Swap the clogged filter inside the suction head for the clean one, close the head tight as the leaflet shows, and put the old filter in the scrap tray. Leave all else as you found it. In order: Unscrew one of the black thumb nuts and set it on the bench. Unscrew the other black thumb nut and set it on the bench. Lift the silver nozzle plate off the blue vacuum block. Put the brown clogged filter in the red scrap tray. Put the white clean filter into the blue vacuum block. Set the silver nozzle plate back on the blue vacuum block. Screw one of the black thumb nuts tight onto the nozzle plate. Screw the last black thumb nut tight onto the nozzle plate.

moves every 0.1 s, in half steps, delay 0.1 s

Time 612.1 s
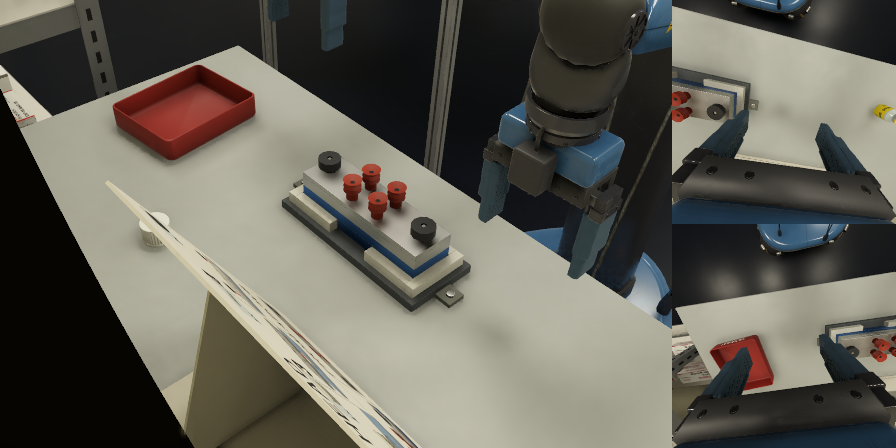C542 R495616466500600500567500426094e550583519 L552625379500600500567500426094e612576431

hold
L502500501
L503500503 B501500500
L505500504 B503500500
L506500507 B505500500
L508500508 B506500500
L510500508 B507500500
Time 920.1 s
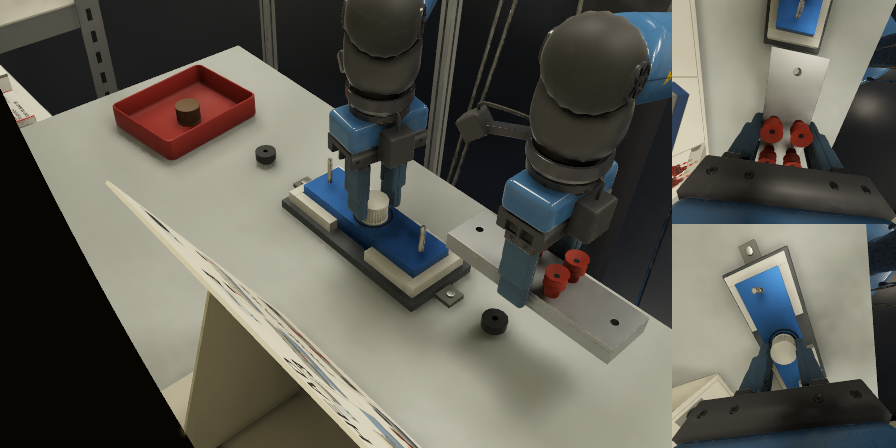C542 R516642411500600500587500550034e537586488 L552631371500600500577500564056e607589425

R500502500
R501502498
R501502498
R500502500
R500504500
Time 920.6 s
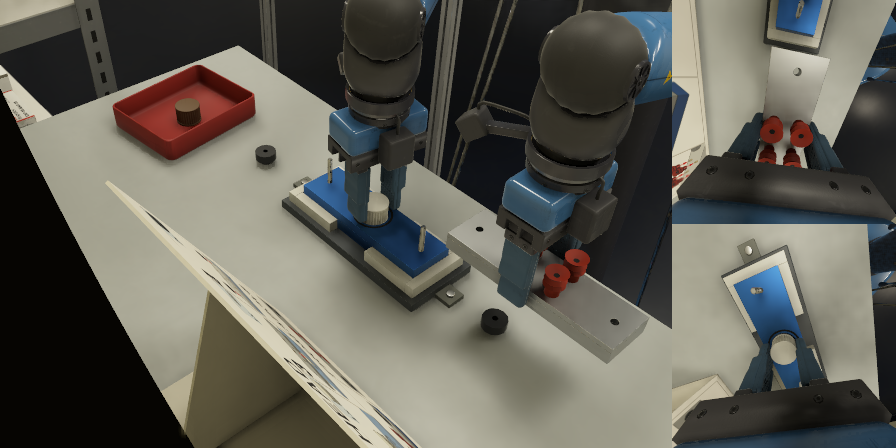C542 R516643411500600500587500550034e537586488 L552631371500600500577500564056e607589425

hold
R500504500
R500504500
hold
R501502498
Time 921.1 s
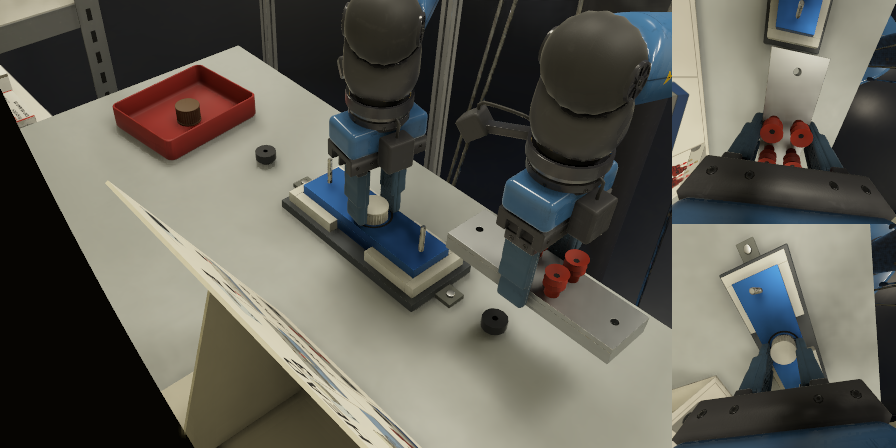C542 R516644411500600500587500550034e537586488 L552631371500600500577500564056e607589425

hold
R498502499
R498502499
R500504500
R500504500
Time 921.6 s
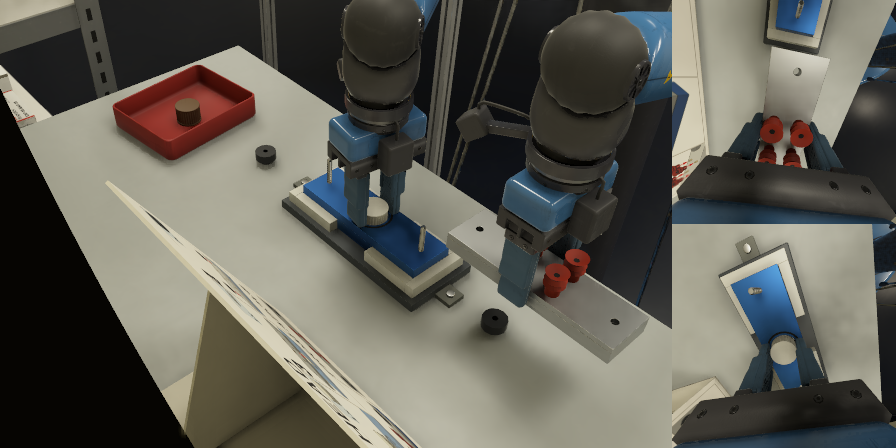C542 R516645411500600500587500550034e537586488 L552631371500600500577500564056e607589425

R500500500
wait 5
R500500500500500500514
R498500499500500500513
hold
hold
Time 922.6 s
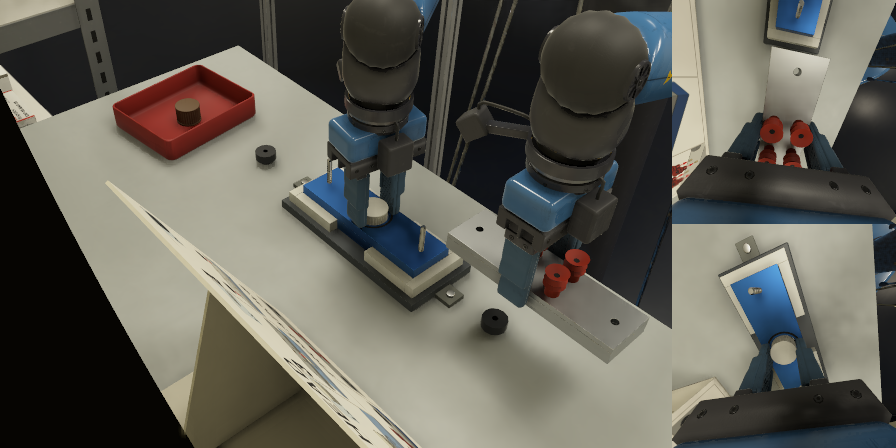C542 R516645411501600500587500550035e537586488 L552631371500600500577500564056e607589425

R499500502
hold
hold
hold
R502490501
R500480500
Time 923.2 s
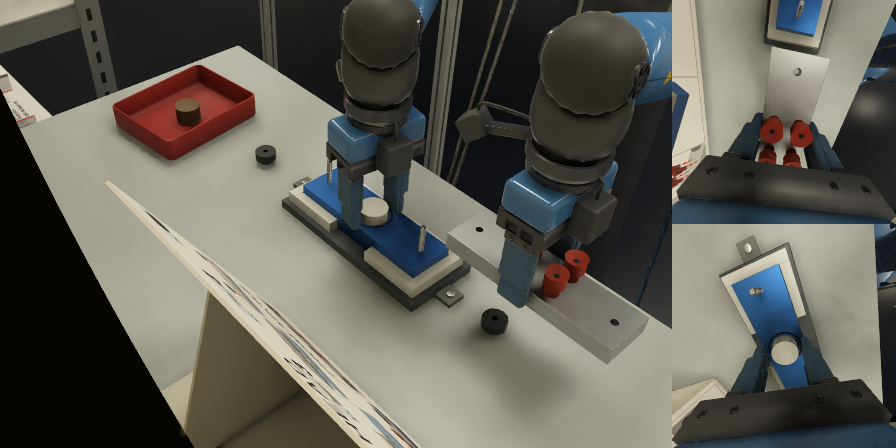C542 R515645411500600500587500550047e537586488 L552631371500600500577500564056e607589425

R500474500
R500472500
R500466500
R499462502
R495462507
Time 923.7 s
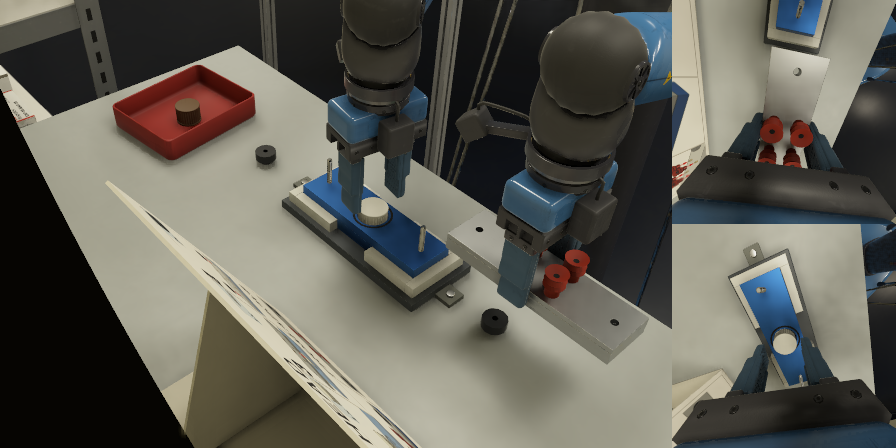C542 R515638410500600500587500550047e537586487 L552631371500600500577500564056e607589425

R490466513
R483474525
R474482535
R471492538
R468500541
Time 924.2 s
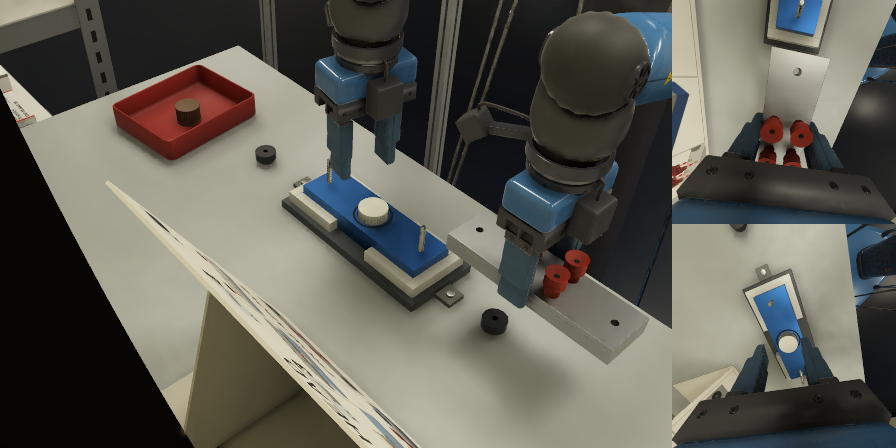C542 R511629415500600500587500550047e536587490 L552631371500600501577500564056e608589425

R464502544
R462502545
R462502545
R464502544499500502503
R464504544
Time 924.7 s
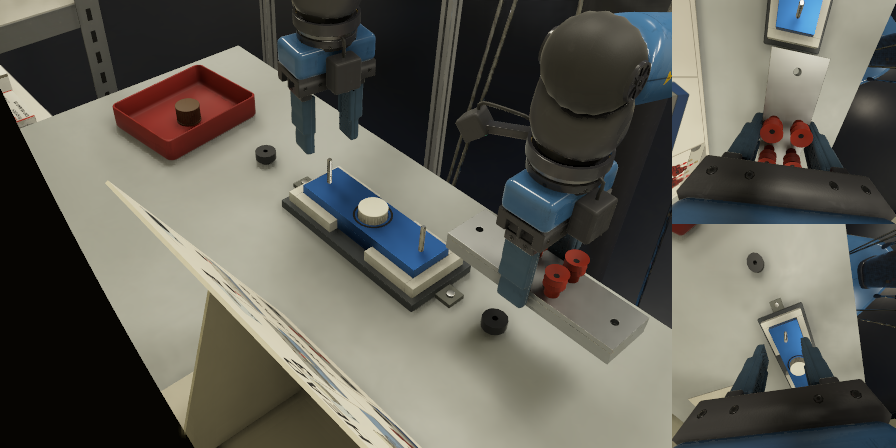C542 R501630427501600500587500550047e536588497 L552631371500600500577500564056e607589425

R464504544
R463500545
R463498545502500501503
R463500545502500501496
R463502545
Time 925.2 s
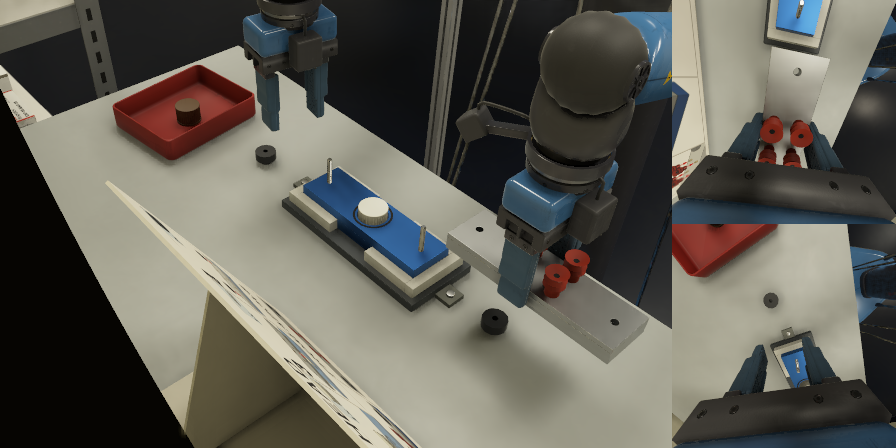C542 R491630439500600499587500550050e536589503 L552631371500600500577500564056e607589425

R468512541
R473526532500500500506
R483540519
R492546510
R496546505
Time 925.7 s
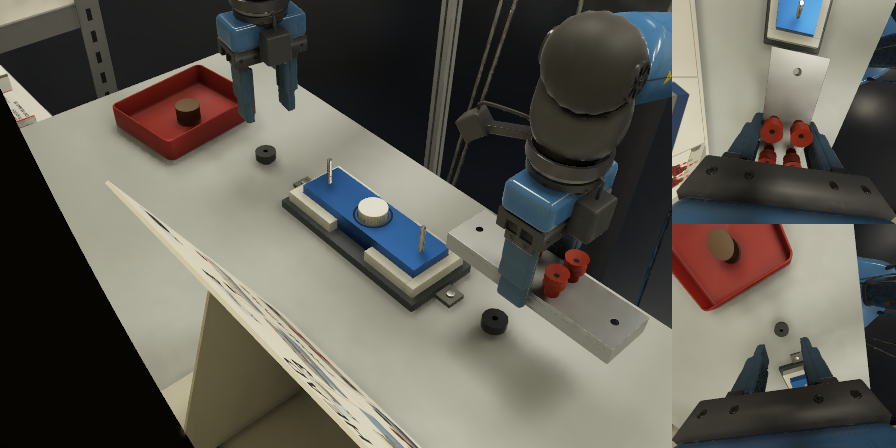C542 R483636449500600499587500550046e537590507 L552631371500600500577500564056e607589425

R497544503
R497540501
R500536500
R500530500
R500524500
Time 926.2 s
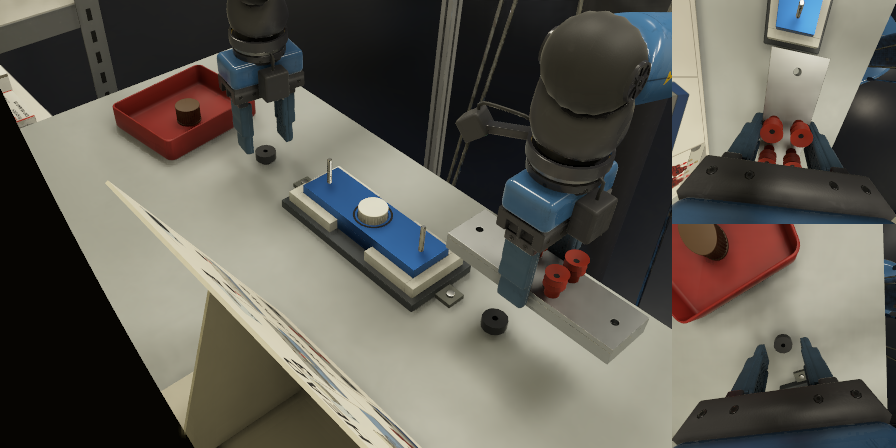C542 R482648449500600500587500550046e537590507 L552631371500600500577500564056e607589425

R500520500
R500518500
R500510500
hold
hold
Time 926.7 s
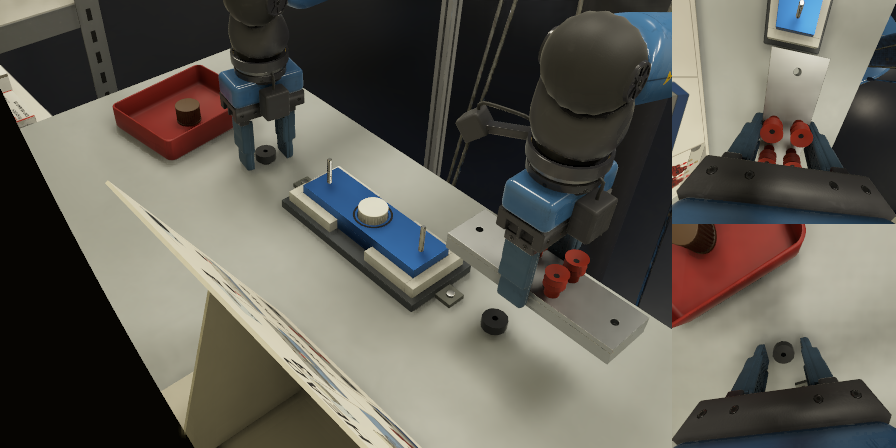C542 R482654449500600500587500550046e537590507 L552631371500600500577500564056e607589425

L495496507
L490496513
L487496516
L483496519
L481496525
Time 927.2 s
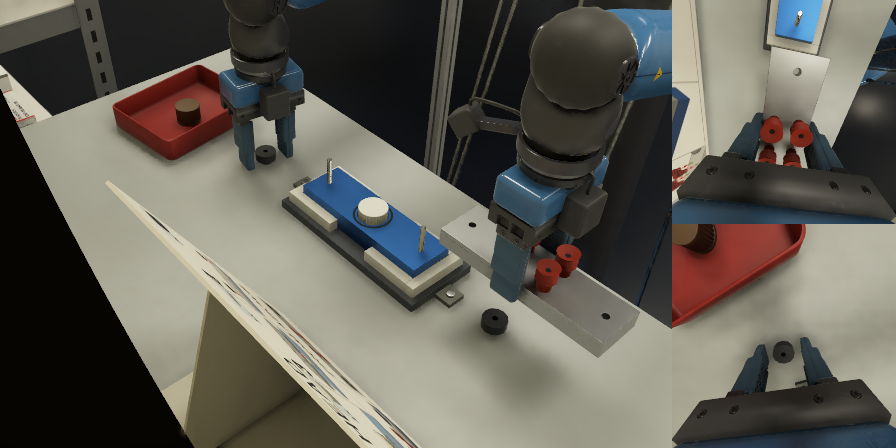C542 R482654449500600500587500550046e537590507 L550631373500600500577500564056e607589426

L480496526
L478496527
L475494529
L472494530
L472494531
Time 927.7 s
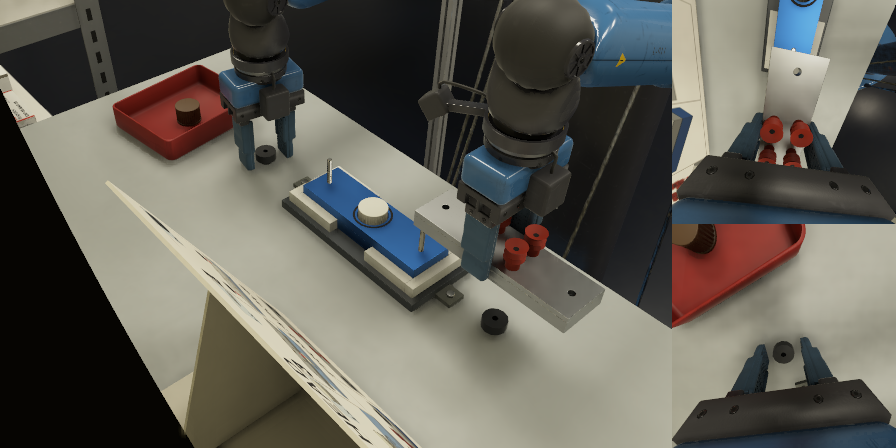C542 R482654449500600500587500550046e537590507 L544631380500600500577500564056e606589427

L471496533
L470498535
L468498534
L464496535
L463496536
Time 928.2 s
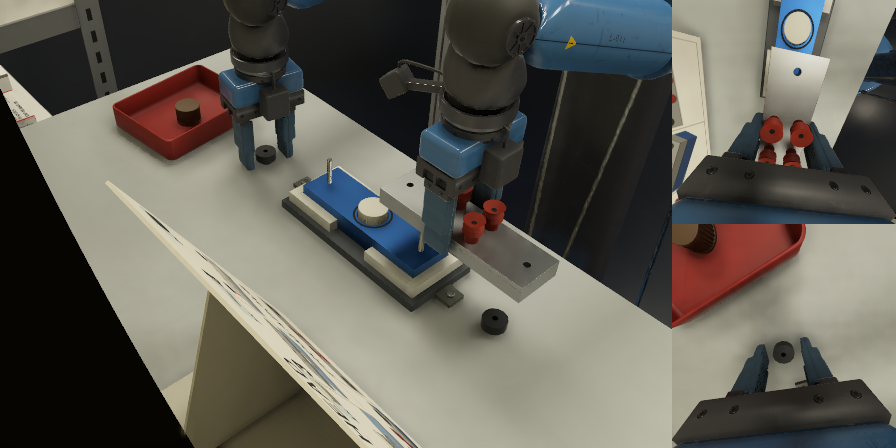C542 R482654449500600500587500550046e537590507 L535631389500600500577500564056e603589427

L465498537
L469496537
L472496536
L472496536499500502500
L473496534
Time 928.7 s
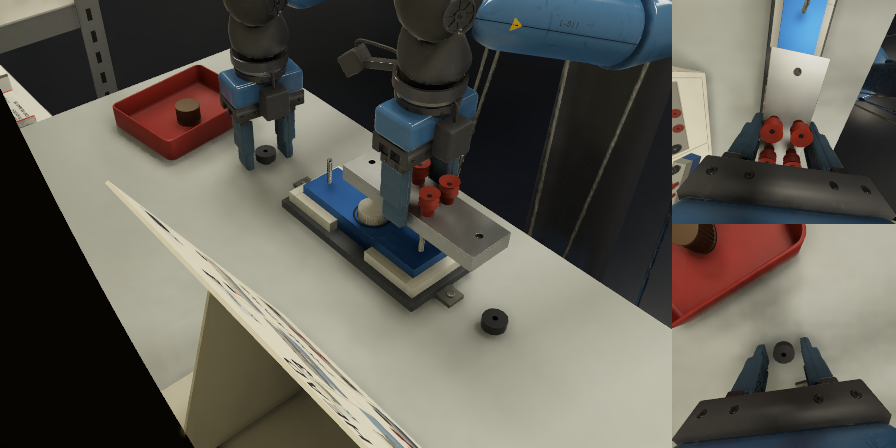C542 R482654449500600500587500550046e537590507 L525631400500600500576500564056e598588428

L473498532
L474498530
L475494529
L479494528
L483500525
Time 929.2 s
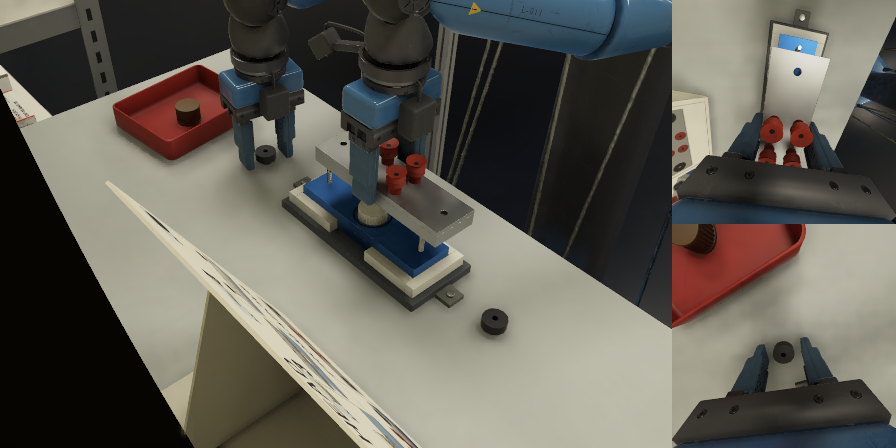C542 R482654449500600500587500550046e537590507 L518632408500600500576500564056e594587429

L486504518
L492508510
L498510504
L502506501
hold
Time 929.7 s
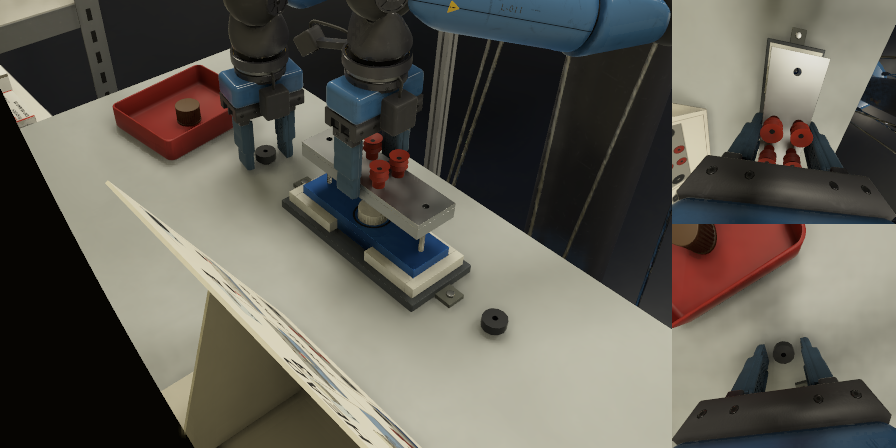C542 R482654449500600500587500550046e537590507 L515634412500600500576500564056e592587430

hold
hold
L500498500
L501500498
L501500498
L500502500
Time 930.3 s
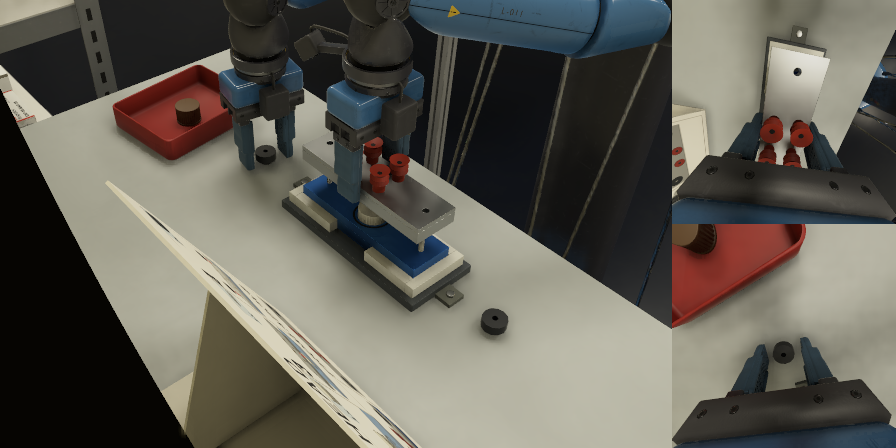C542 R482654449500600500587500550046e537590507 L515635412500600500577500564056e592587429

L501502503
L501500503
L502500501
L502500501
L502502501
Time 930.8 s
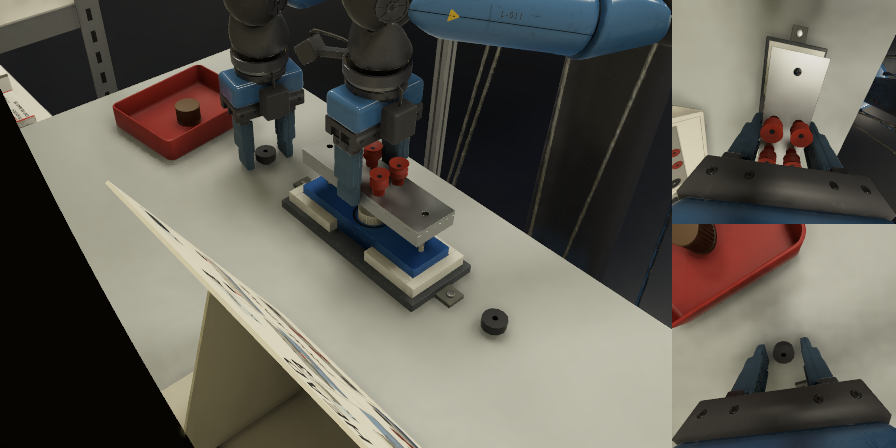C542 R482654449500600500587500550046e537590507 L515636412500600500576500564056e592587430

L500502500
L500502500
L500502500
L499504502
L499504502
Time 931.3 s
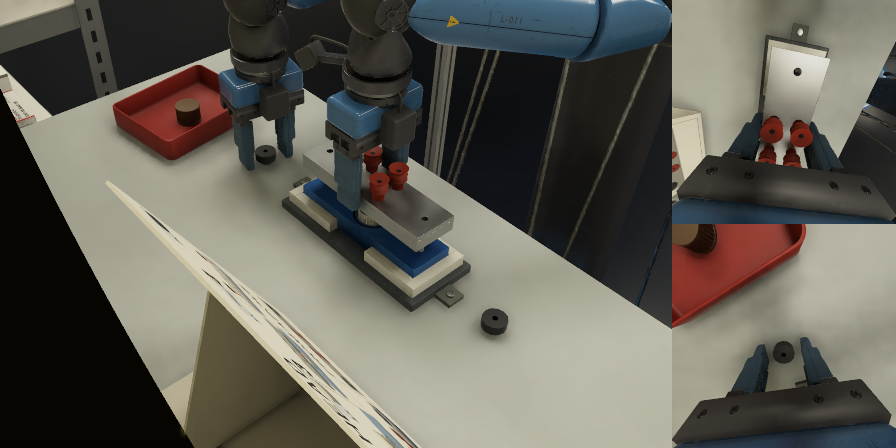C542 R482654449500600500587500550046e537590507 L515638412500600500576500564056e593587430

L502504501
L503504499
L500504500
L500502500
L500500500
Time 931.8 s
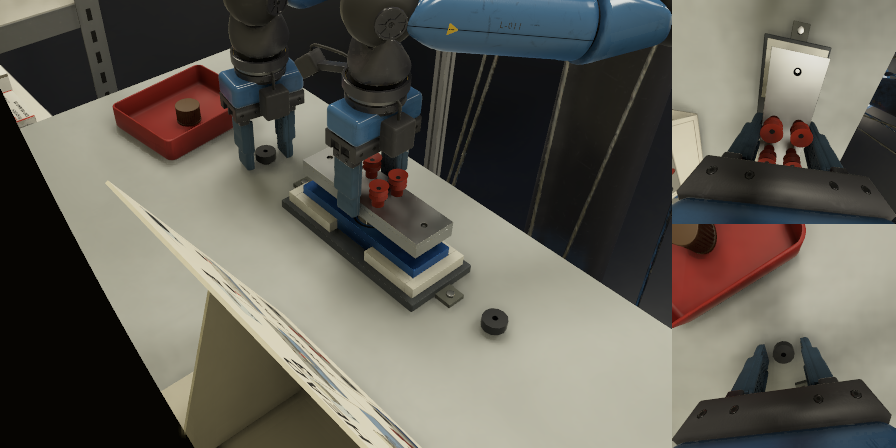C542 R482654449500600500587500550046e537590507 L515640412500600500576500564056e593587430

L500500500
L499502502
hold
L500500500
L500502500
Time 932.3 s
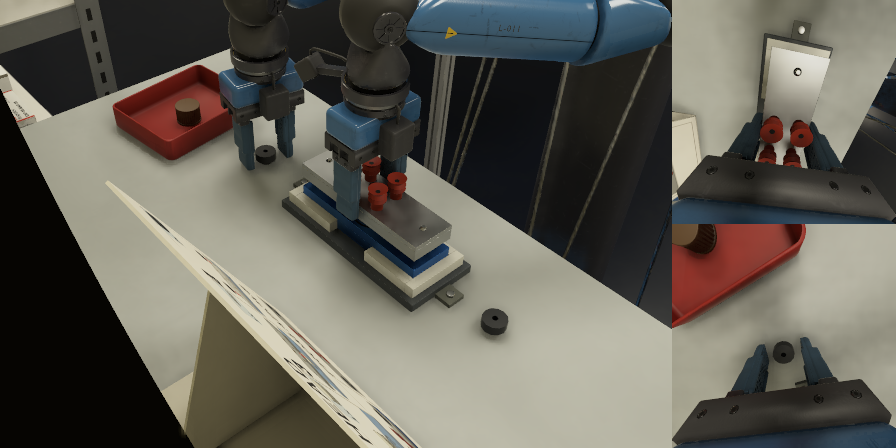C542 R482654449500600500587500550046e537590507 L514641412500600500576500564056e593587430

L500502500
L499500502
L500502500
L503502499
L503500499
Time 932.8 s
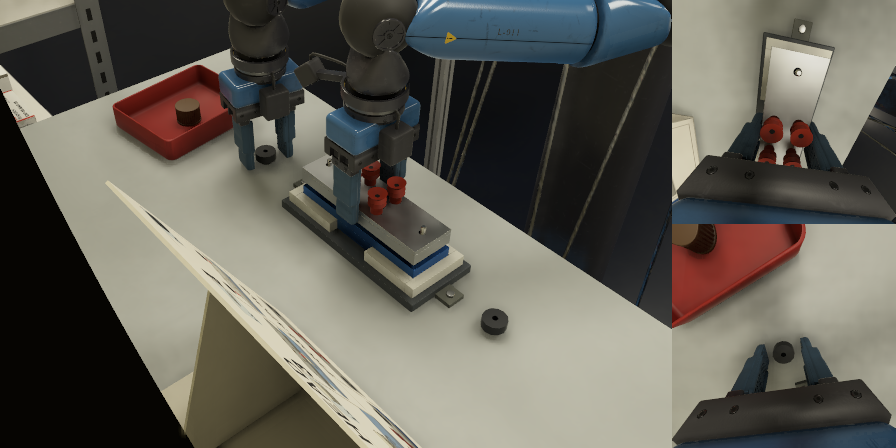C542 R482654449500600500587500550046e537590507 L514643412500600500576500565056e593587430

L500500500
L499502502
L499502502
hold
L500500500
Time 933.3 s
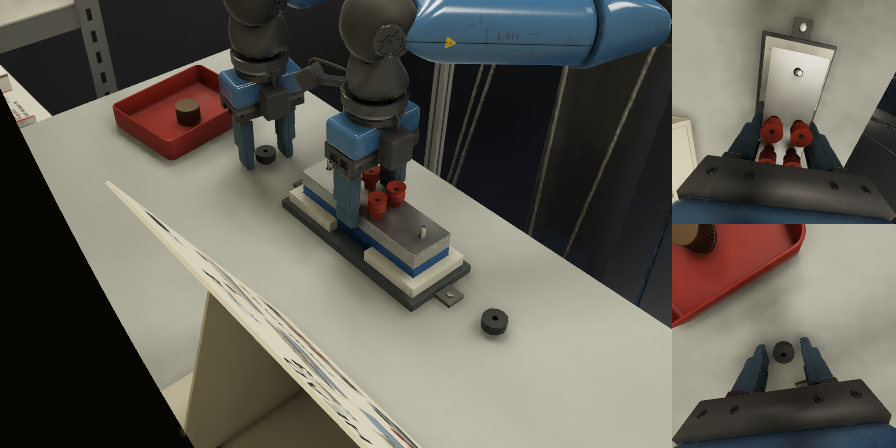C542 R482654449500600500587500550046e537590507 L514644412500600500576500564056e593587430

L500502500
L500502500
hold
L500496500
hold
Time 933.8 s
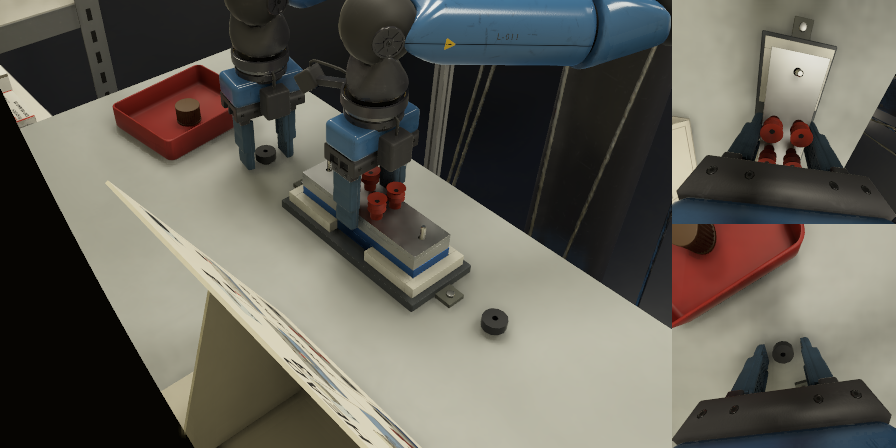C542 R482654449500600499587500550046e537590507 L514645412500600500576500564056e592587430

hold
hold
hold
hold
hold
hold
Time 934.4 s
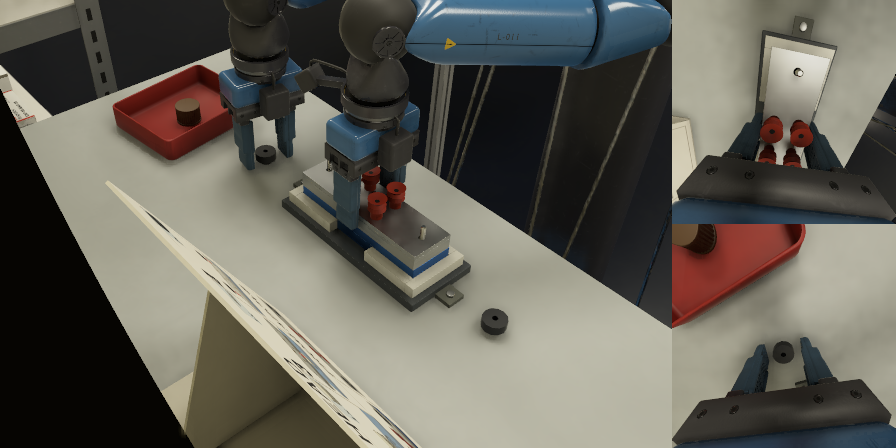C542 R482654449500600500587500550046e537590507 L514645412500600500576500564056e593587430

hold
hold
hold
L500498500
L500502500500500500516
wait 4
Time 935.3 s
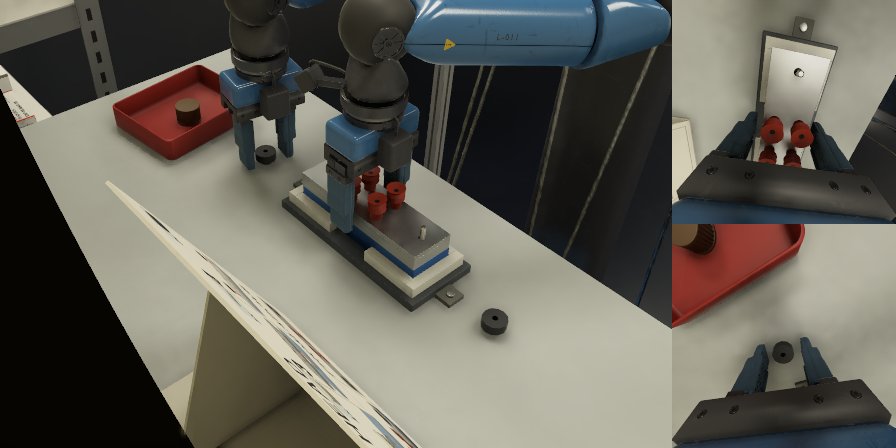C542 R482654449500600499587500550046e537590507 L514645412500600500576500565072e592587430

hold
hold
L502490501
L502482501
L498476499
L497472501
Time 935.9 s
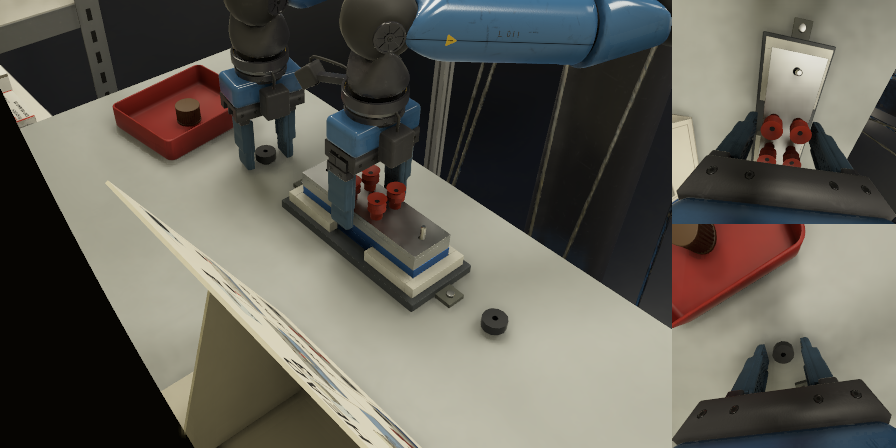C542 R482654449500600499587500550046e537590507 L515643412500600500576500565072e593587430

L497468501
L502466501
L505462498
L509462493
L516470483
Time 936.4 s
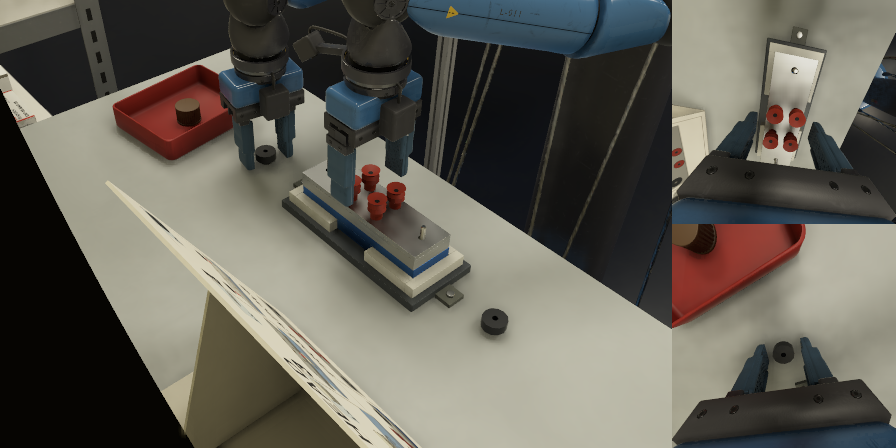C542 R482654449500600499587500550046e537590507 L515634412500600500576500565072e592587429

L525478471500500500503
L533488464
L536496461500500500494
L536502461
L536506461500500500486
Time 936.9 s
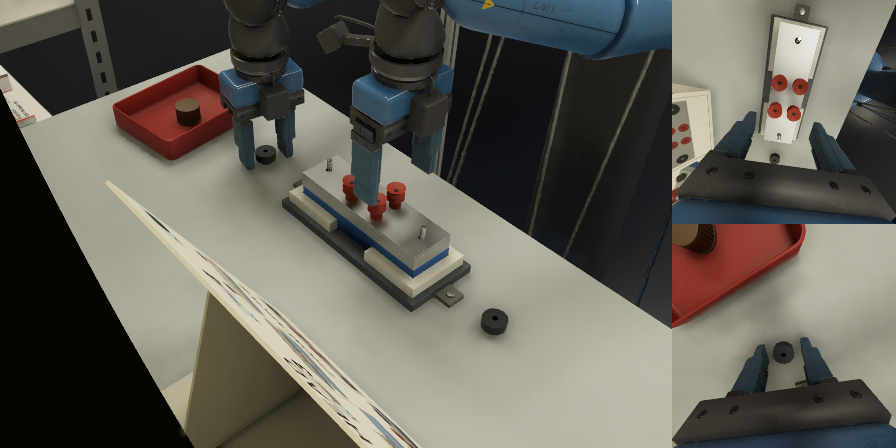C542 R482654449500600499587500550046e537590507 L521629405499600500576501564075e596588428

L539506460
L540504461498500499485
L541502459
L540502456501498498495
L538500455
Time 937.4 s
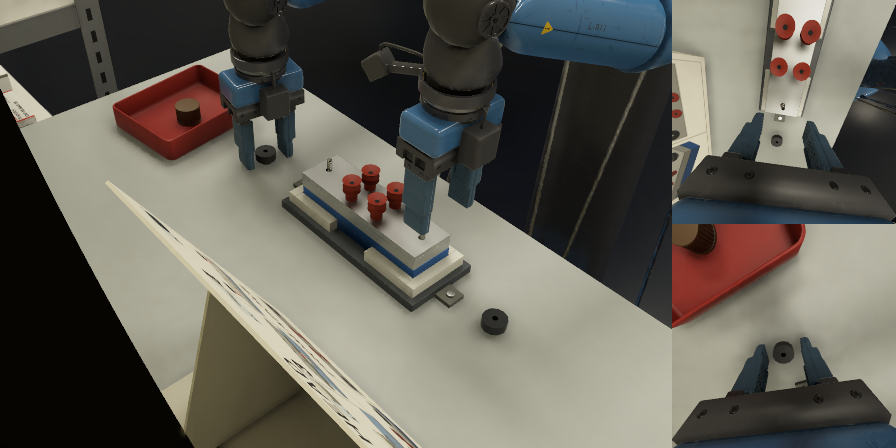C542 R482654449500600499587500550046e537590507 L533630393499600500577501564056e603589428

L538500457498500499495
L537502459
L536506461
L532516466
L525528471
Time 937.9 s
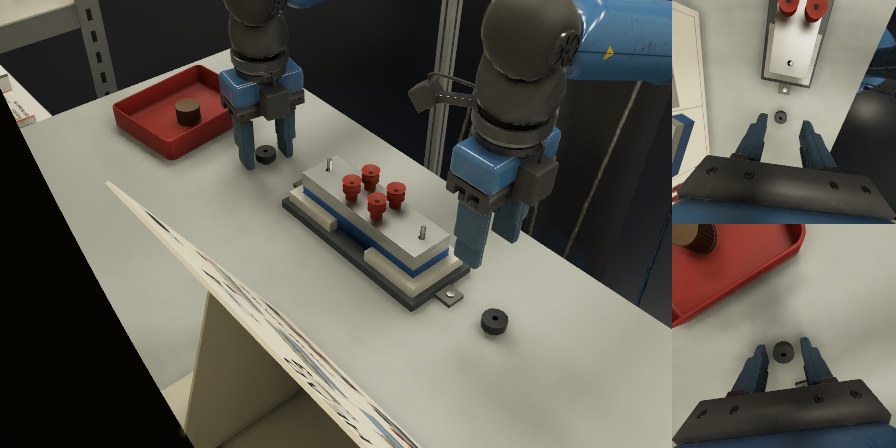C542 R482654449500600499587500550046e537590507 L543631381500600500576500565046e606589427

L514538482
L506542492
L503544499
L501542503
L501538503
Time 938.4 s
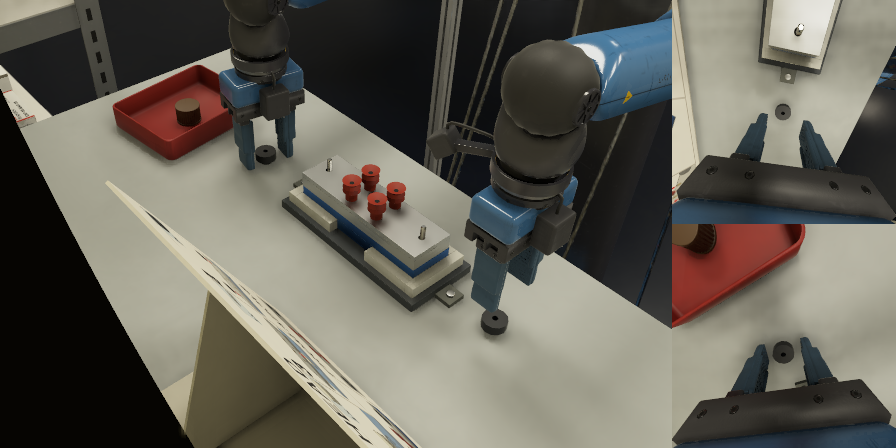C542 R482654449500600500587500550046e537590507 L547642377500600500576500565046e608590428

L502532501
L500530500
L498528499
L498524499
L500518500
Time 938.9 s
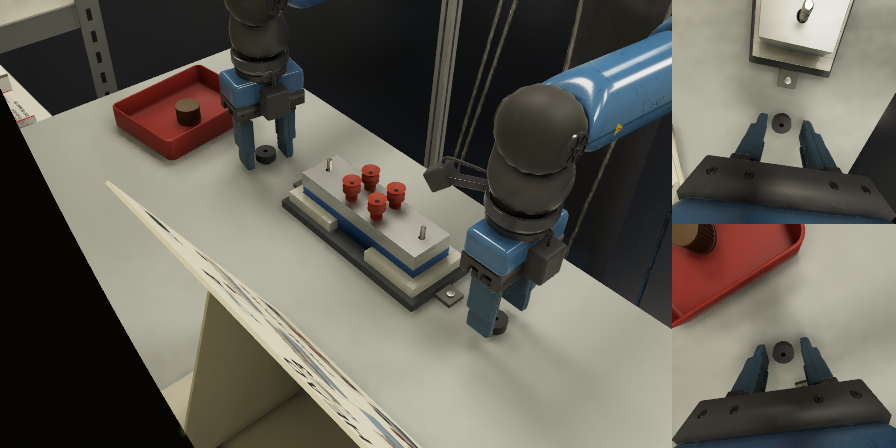C542 R482654449500600499587500550046e537590507 L547650377500600500576500565046e609590428

L502510501
hold
hold
L500500500
R500500500500500500490
hold
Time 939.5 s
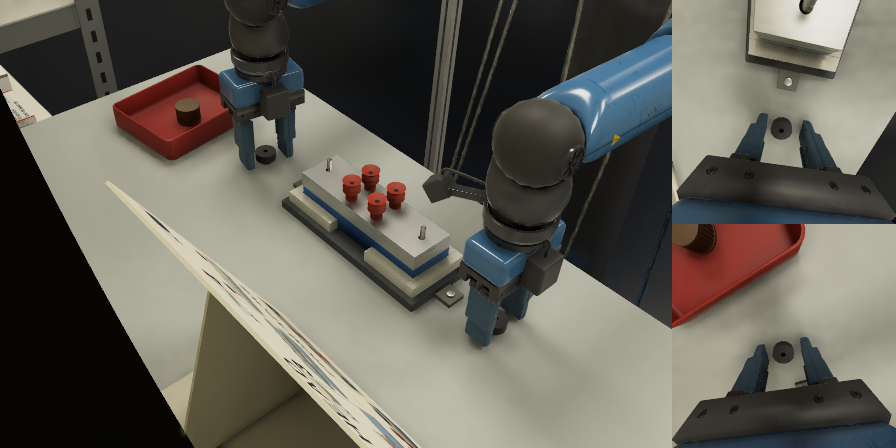C542 R482654449500600500587500550046e537590507 L547654377500600500576500565046e609590428

hold
R500500500
hold
hold
R500500500500500500464
hold
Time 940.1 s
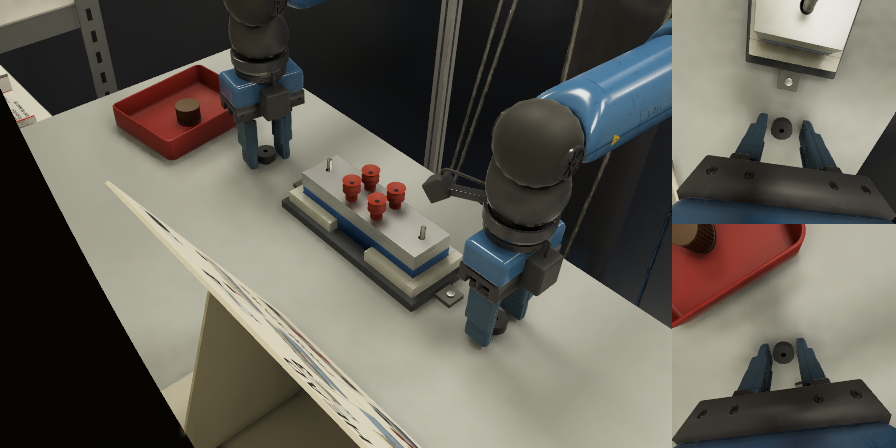C542 R482654449500600500587500550036e537590507 L547654377500600500576500565046e609590428

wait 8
R501500498
hold
hold
hold
R500492500
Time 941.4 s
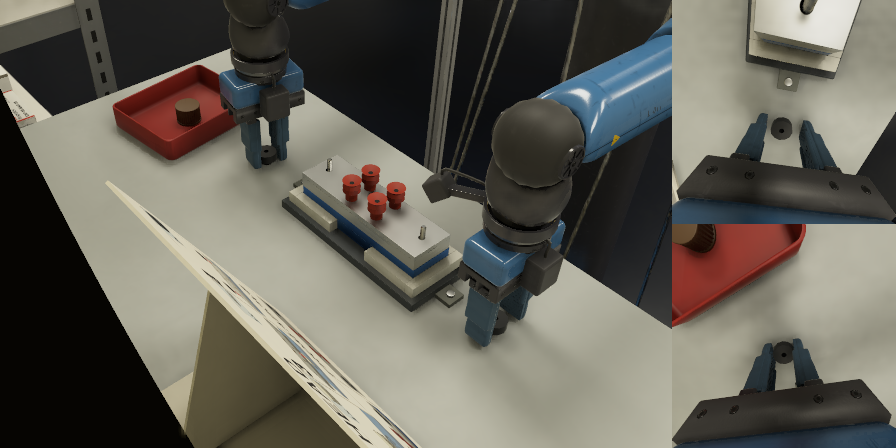C542 R482654449500600500587500550027e537590507 L547654377500600500576500565046e609590428

R499482502
R499474502
R500470500
R500464500
R502460501
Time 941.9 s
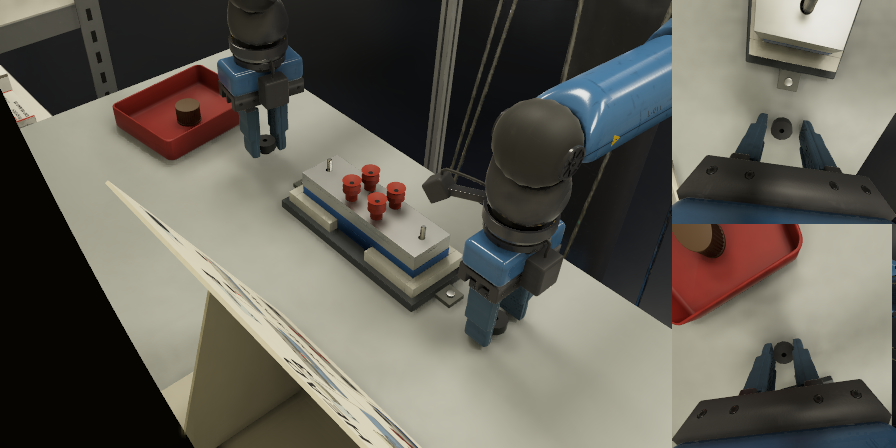C542 R482650449500600499587500550027e537590507 L547654377500600500576500565046e609590428

R502456501
R503454499
R502450496
R505450493
R514456487
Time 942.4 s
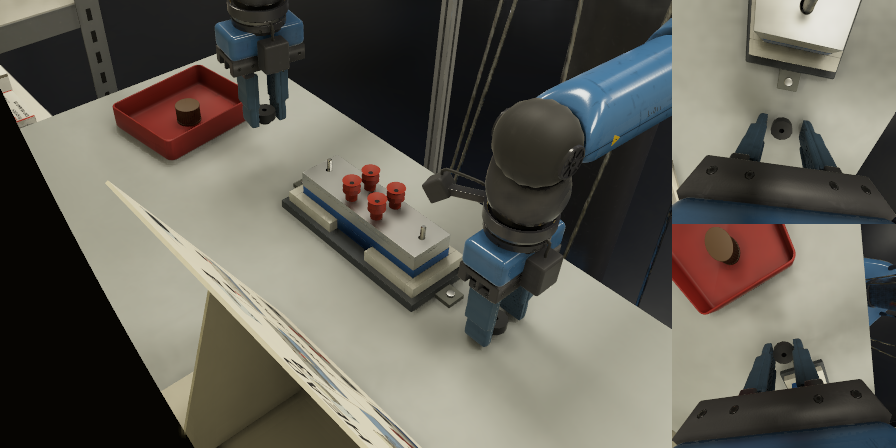C542 R482636449500600499587501550027e537590506 L547654377500600500576500565046e609590428

R525464478
R532474470
R536484465
R536494461
R532498459
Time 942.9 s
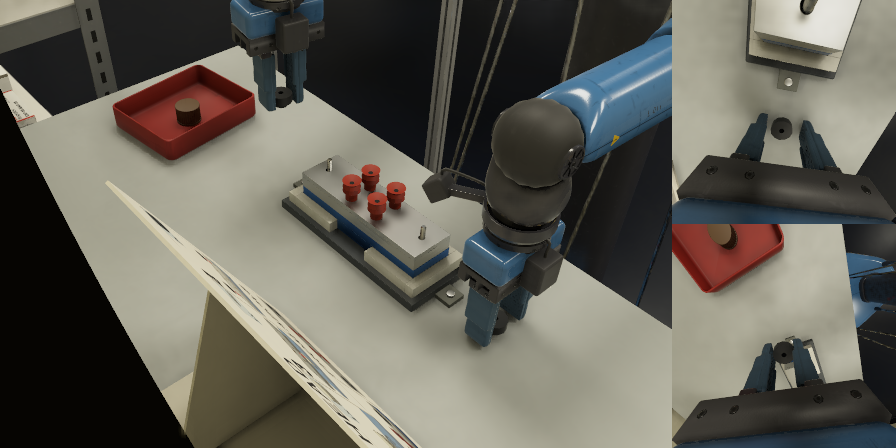C542 R489627442500600500587500550027e536589504 L547654377500600500576500565046e609590428

R530500460
R530500465
R530498469
R528496470
R524500473
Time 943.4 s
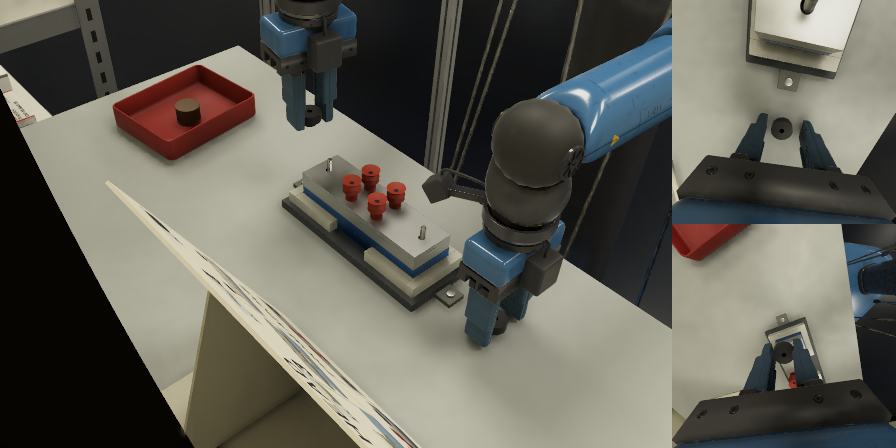C542 R497627433500600500587500550027e536589499 L547654377500600500576500565046e609590428

R523504477
R516508483
R509510489
R504508495
hold
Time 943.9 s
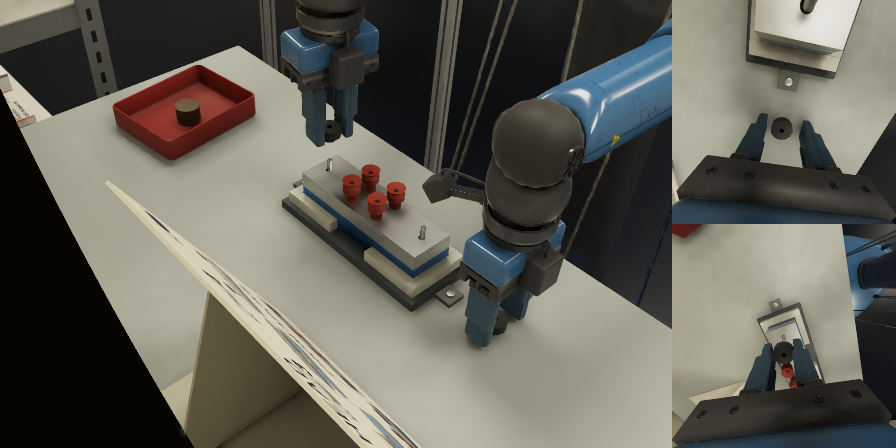C542 R503629426500600500587500550027e536588497 L547654377500600500576500565046e609590428

hold
hold
R500504500
R500512500
R499518502
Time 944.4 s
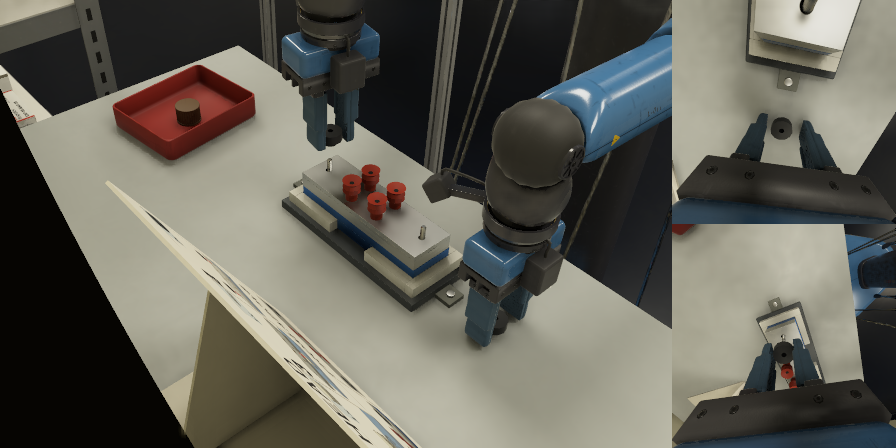C542 R503630426500600500587500550027e536588497 L547654377500600500576500565046e609590428

R501520503
R502518501
R501512498
R500506500
hold
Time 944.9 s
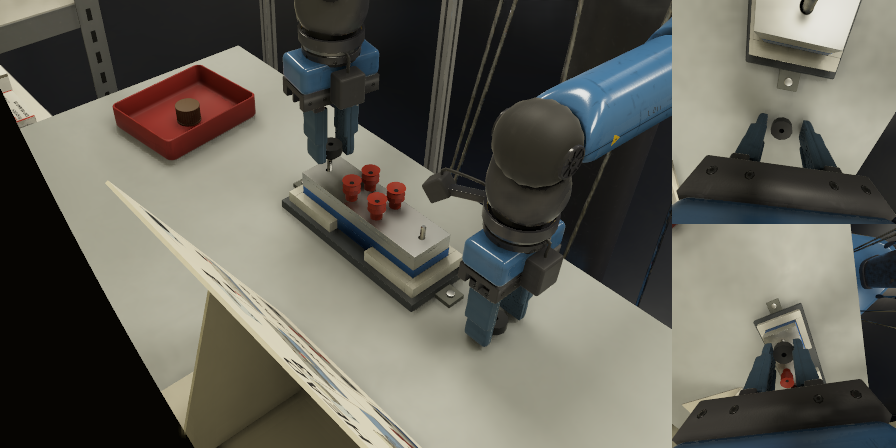C542 R503634426500600500587500550027e537588498 L547654377500600500576500565046e609590428

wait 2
R498500499
R496500500
hold
R498500499
R500502500
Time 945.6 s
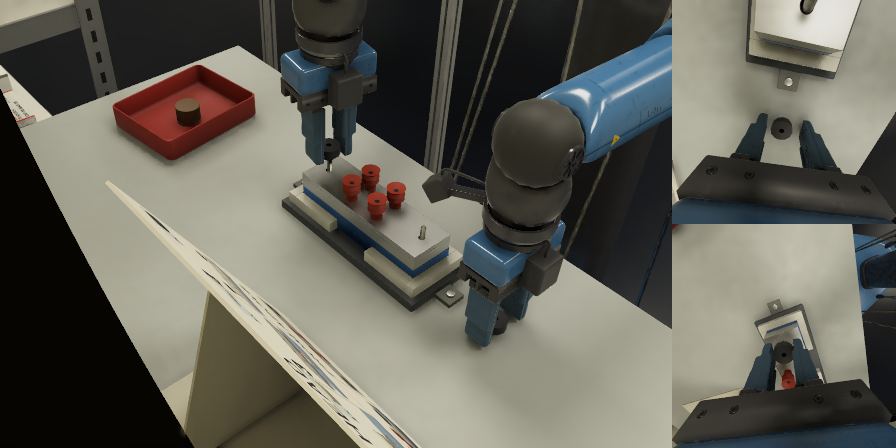C542 R503635426500600500587500550027e536588498 L547654377500600500576500565046e609590428

hold
R499502502
R499502502
hold
R500502500
